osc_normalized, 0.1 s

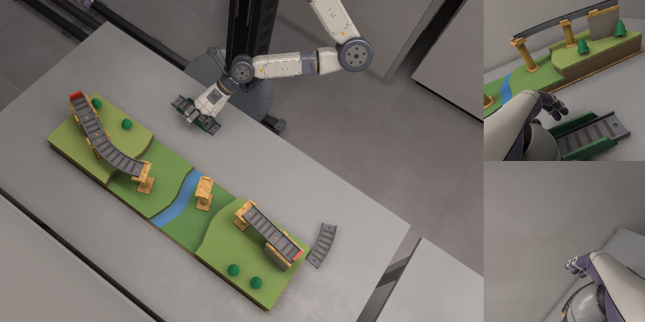R 482 -15 1172, 37 93 -4, 90 -37 -21, 96, tips 15 -12 123, 21 106 124, 4 106 125, -13 107 122, -28 104 102. L 405 235 798, 14 -31 -94, -99 -13 -10, 67, tips 15 -6 124, 24 -89 126, 7 -88 125, -10 -40 66, -21 -40 59. Base. Camera 889 782 2033, -34 -24 -91, -70 71 8

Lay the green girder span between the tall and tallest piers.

[0.000, 0.000, 0.000, 0.000, 0.000, 0.000, -1.00, 0.000, 0.000, 0.000, 0.000, 0.000, 0.000, 0.000, 0.000, 0.000, 0.000, 0.000, 0.000, 0.000, 0.000, 0.000, -0.001, 0.002, -0.015, 0.000, 0.000, 0.000, -0.27, 0.000, 0.000, 0.000, 0.000, 0.000, 0.000, 0.000, 0.000, 0.000, 0.000, 0.000, 0.000, 0.000, 0.000, 0.000, 0.000, 0.000, 0.000]
